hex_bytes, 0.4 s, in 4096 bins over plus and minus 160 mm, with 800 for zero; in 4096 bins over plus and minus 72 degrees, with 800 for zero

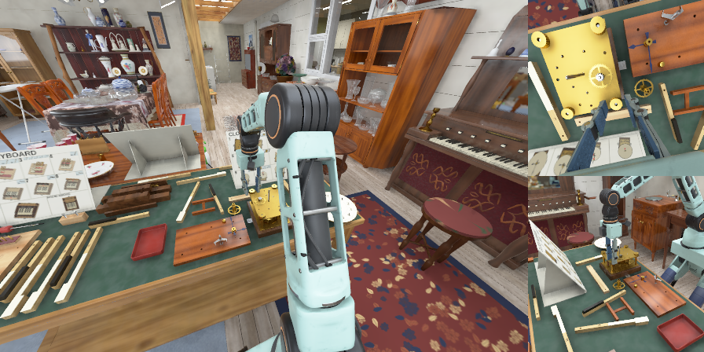R -52 484 586, 0 100 0, -93 0 -37, 39. Base. Camera 602, 0 58 81, 100 0 0

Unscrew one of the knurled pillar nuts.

8008008007F77FD801FFF800800800
